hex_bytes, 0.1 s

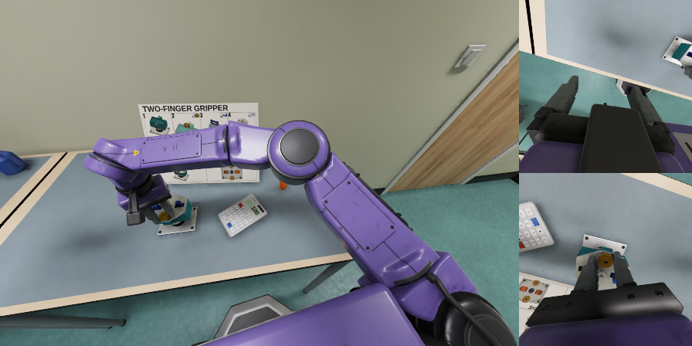R -272 438 239, 0 100 0, -84 0 -55, 30. L -554 280 133, 0 100 0, 97 0 26, 94. Base. Head -15 48. Camera 1355, 0 74 67, 100 0 0

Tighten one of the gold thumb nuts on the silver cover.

80080080E8018037F2FFF800800800800800800000800800800800800
